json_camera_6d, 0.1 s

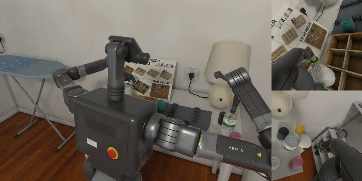R 469 94 843, 3 88 48, 88 -25 40, 96, tips 15 -12 123, 21 106 124, 4 106 125, -13 107 122, -28 104 102. L -52 -24 1301, 4 88 48, -92 21 -32, 45, tips 15 -15 124, 24 -75 126, 6 -76 126, -10 -43 56, -22 -42 51. Camera 738, -4 -88 -48
{"right": {"position": [0.469, 0.094, 0.843], "rotation": [-0.474, -0.410, 0.780, 0.880, -0.252, 0.402], "gripper": 0.096, "thumb": [0.015, -0.012, 0.123], "index": [0.021, 0.106, 0.124], "middle": [0.004, 0.106, 0.125], "ring": [-0.013, 0.107, 0.122], "little": [-0.028, 0.104, 0.102]}, "left": {"position": [-0.052, -0.024, 1.301], "rotation": [0.380, 0.434, -0.817, -0.924, 0.213, -0.317], "gripper": 0.045, "thumb": [0.015, -0.015, 0.124], "index": [0.024, -0.075, 0.126], "middle": [0.006, -0.076, 0.126], "ring": [-0.010, -0.043, 0.056], "little": [-0.022, -0.042, 0.051]}}

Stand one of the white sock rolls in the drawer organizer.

{"right": {"position": [0.469, 0.094, 0.843], "rotation": [-0.474, -0.410, 0.779, 0.880, -0.252, 0.402], "gripper": 0.096, "thumb": [0.015, -0.012, 0.123], "index": [0.021, 0.106, 0.124], "middle": [0.004, 0.106, 0.125], "ring": [-0.013, 0.107, 0.122], "little": [-0.028, 0.104, 0.102]}, "left": {"position": [-0.052, -0.024, 1.301], "rotation": [0.380, 0.434, -0.817, -0.924, 0.213, -0.317], "gripper": 0.031, "thumb": [0.016, -0.028, 0.123], "index": [0.023, -0.070, 0.125], "middle": [0.006, -0.070, 0.124], "ring": [-0.010, -0.042, 0.056], "little": [-0.021, -0.042, 0.051]}}
